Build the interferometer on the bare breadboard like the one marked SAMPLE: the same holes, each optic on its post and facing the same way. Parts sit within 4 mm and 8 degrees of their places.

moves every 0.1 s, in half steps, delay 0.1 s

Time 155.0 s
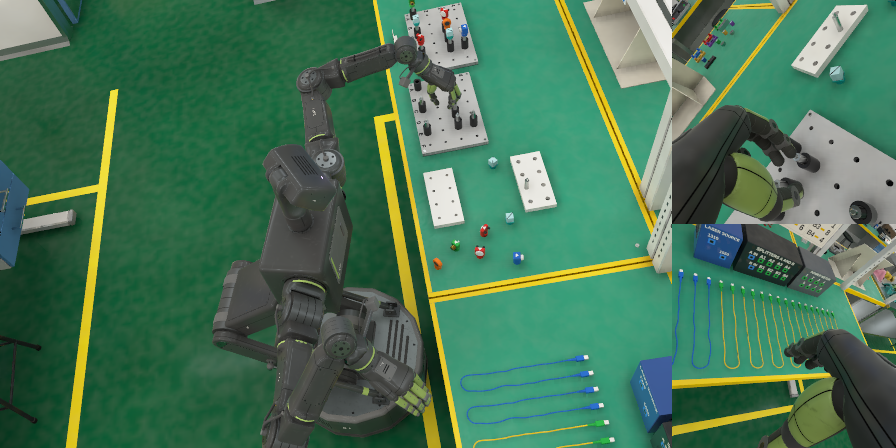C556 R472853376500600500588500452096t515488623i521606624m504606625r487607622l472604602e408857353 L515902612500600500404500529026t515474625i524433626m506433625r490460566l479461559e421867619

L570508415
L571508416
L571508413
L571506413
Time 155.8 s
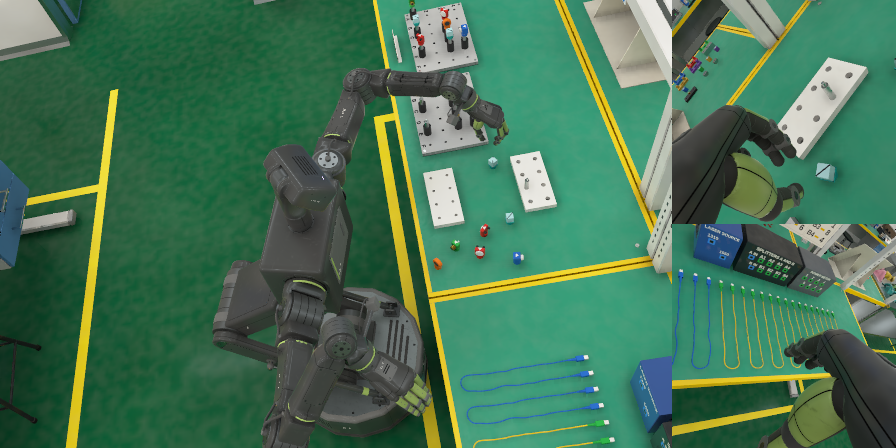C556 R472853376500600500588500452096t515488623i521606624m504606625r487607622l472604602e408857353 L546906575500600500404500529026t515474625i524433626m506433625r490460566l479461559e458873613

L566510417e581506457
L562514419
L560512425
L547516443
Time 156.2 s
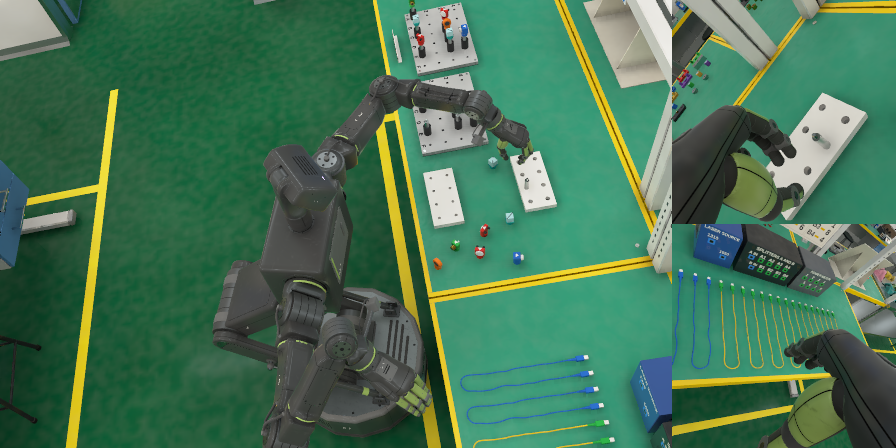C556 R472853376500600500588500452096t515488623i521606624m504606625r487607622l472604602e408857353 L560909556499600500404499530026t515474625i524433626m506433625r490460566l479461559e476874602

L529520464
L513516482
L504506495
hold
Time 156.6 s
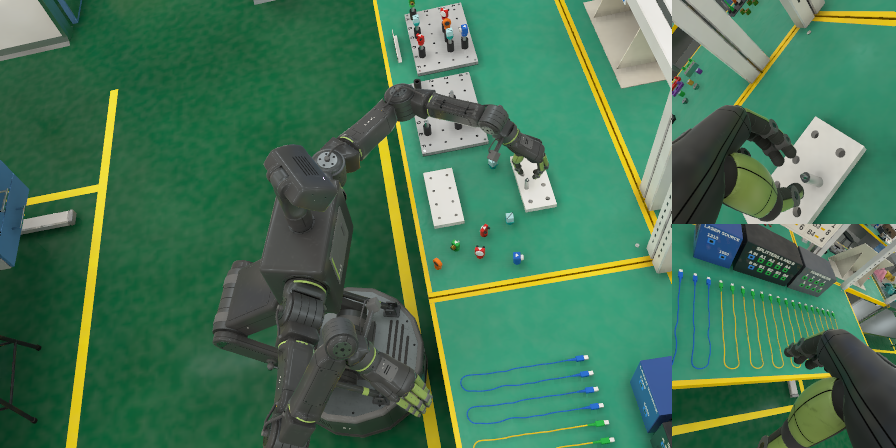C556 R472853376500600500588500452096t515488623i521606624m504606625r487607622l472604602e408857353 L566913549500600500404499529026t515474625i524433626m506433625r490460566l479461559e481876598

hold
hold
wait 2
L496498502
hold
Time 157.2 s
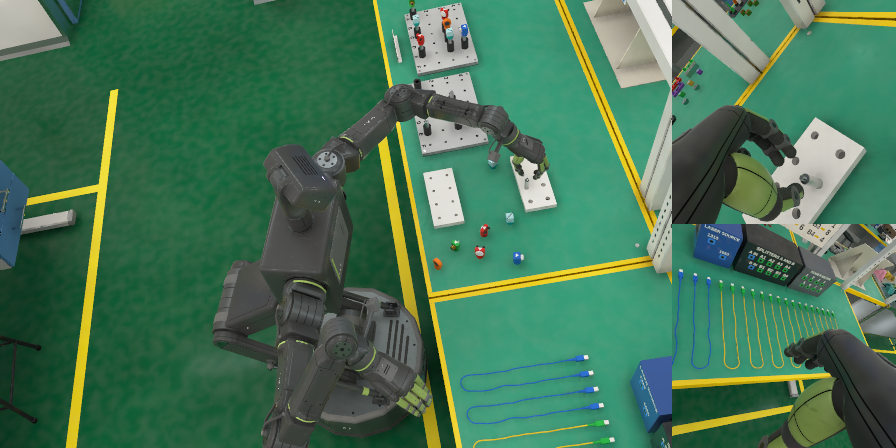C556 R472853376500600500588500452096t515488623i521606624m504606625r487607622l472604602e408857353 L566913549500600500404500529026t515474625i524433626m506433625r490460566l479461559e480876599

hold
hold
L494514501
L493528500
L494534501
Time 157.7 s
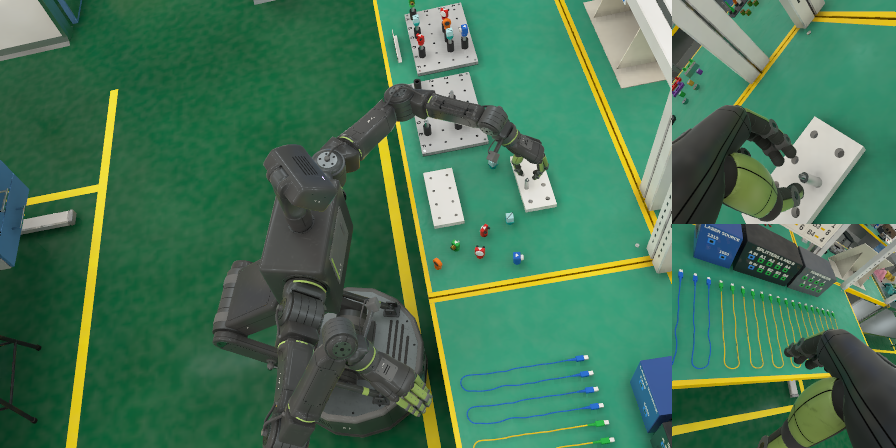C556 R472853376500600500588500452096t515488623i521606624m504606625r487607622l472604602e408857353 L565915549500600500404500530026t515474625i524433626m506433625r490460566l479461559e479877599

L497532500
L498528499
L498524499
L498512499
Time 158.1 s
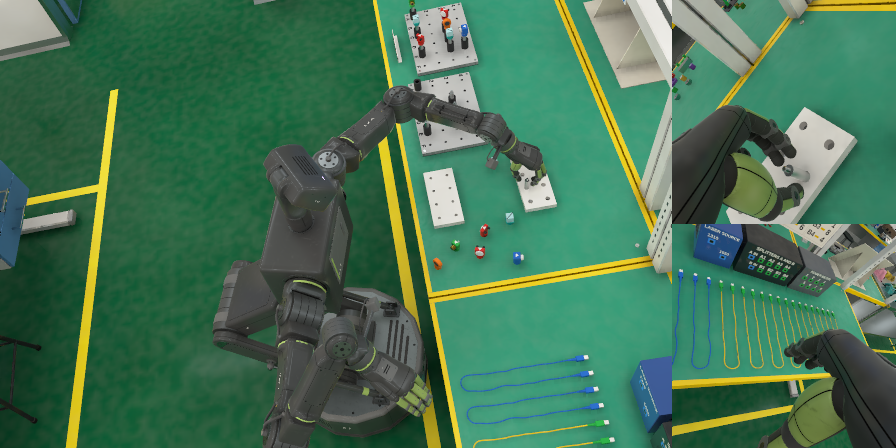C556 R472853376500600500588500452096t515488623i521606624m504606625r487607622l472604602e408857353 L565922549500600500404500529026t515474625i524433626m506433625r490460566l479461559e479879599

hold
hold
Lt500494500i500506500m500505500
hold
Lt500495500i500506500m500505500
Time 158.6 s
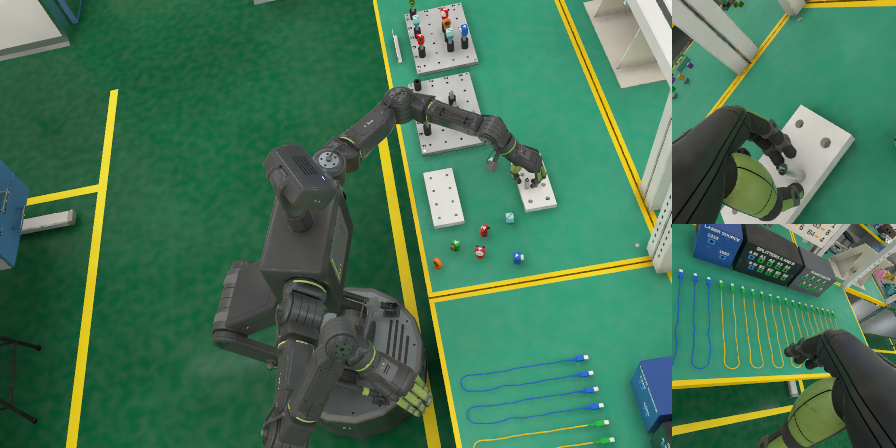C556 R472853376500600500588500452096t515488623i521606624m504606625r487607622l472604602e408857353 L565923549500600500404500529020t515471625i524436626m506436625r490460566l479461559e479879599

Lt500495500i500506500m500505500
Lt500495500i500505500m500505500
Lt500495500m500505500
Lt501496499i499503499m500502499
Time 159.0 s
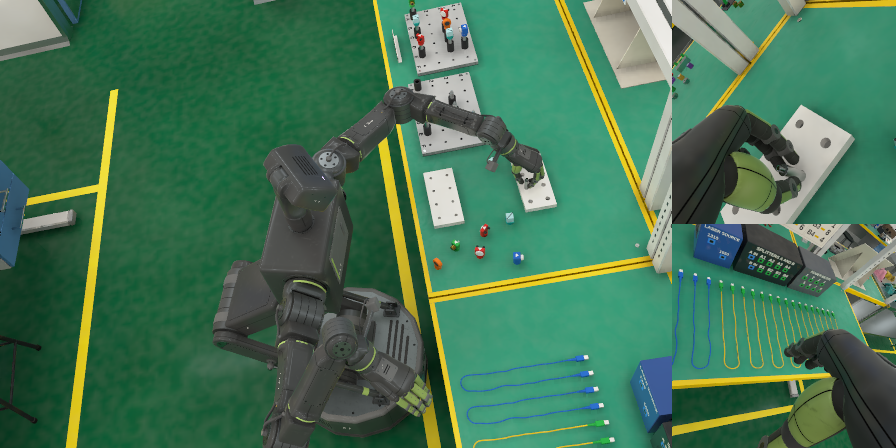C556 R472853376500600500588500452096t515488623i521606624m504606625r487607622l472604602e408857353 L565923549500600500404500529008t515465625i524443626m506442626r490460566l479461559e479879599

Lt501495498i499503499m500502498r500500497l500500498
hold
Lt500495498i500504499m500504499r500500497l500500497
Lt500495499r500500497
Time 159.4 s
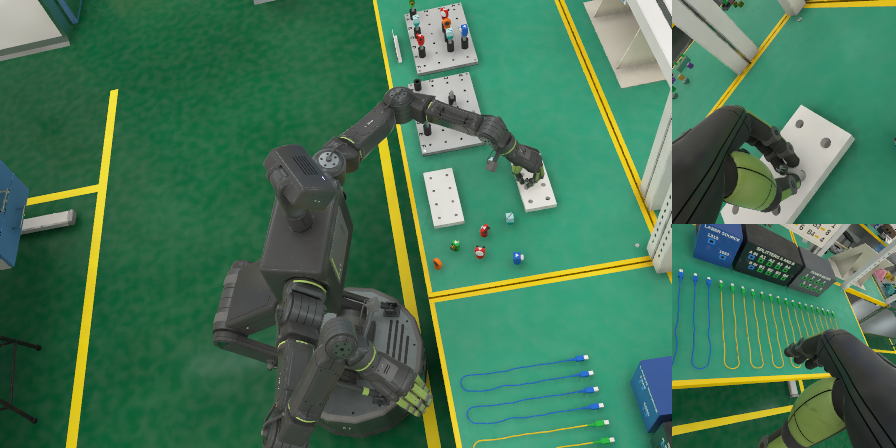C556 R472853376500600500588500452096t515488623i521606624m504606625r487607622l472604602e408857353 L565923549500600500404500529006t515464624i523444625m506442625r490460564l479461558e479879599

Li500503499l500500498
hold
L497490500r500499499l500499498
L497476500
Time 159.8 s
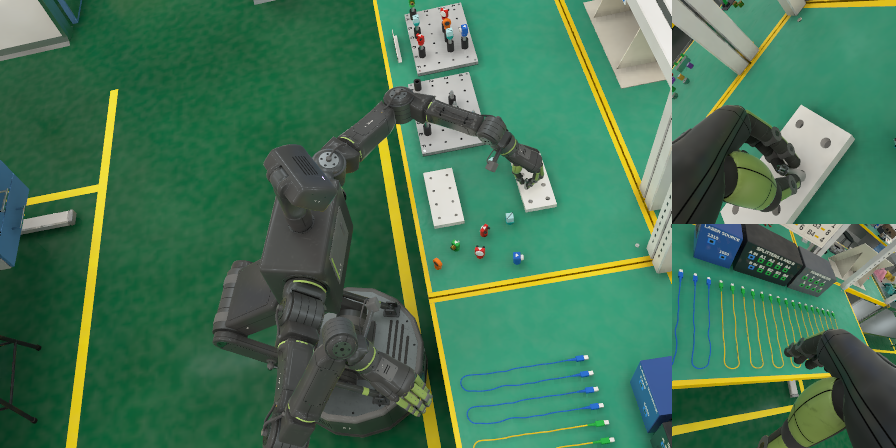C556 R472853376500600500588500452096t515488623i521606624m504606625r487607622l472604602e408857353 L565923549500600500404500529005t515464624i524446625m506443626r490460561l478460555e479879599

L496454502
L495434504
L491418513e495470506
L482408524e489466512
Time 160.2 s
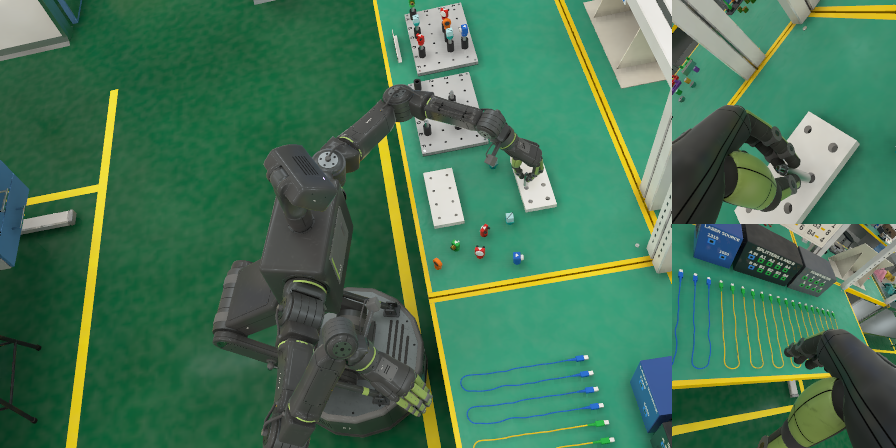C556 R472853376500600500588500452096t515488623i521606624m504606625r487607622l472604602e408857353 L564912550500600500404500530005t515464624i524446625m506443626r490459560l478460554e479875600

L471418546e476474522
L459440569e452480535
L449468587
L443488592
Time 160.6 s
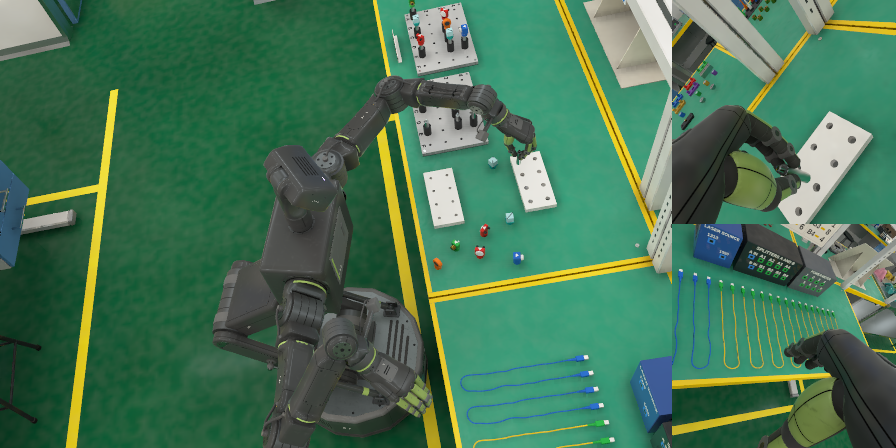C556 R472853376500600500588500452096t515488623i521606624m504606625r487607622l472604602e408857353 L557896562500600500404500529005t515464624i524446625m506443626r490459560l478460554e469870607

L439502590
L439504587
L442502586
L443504587
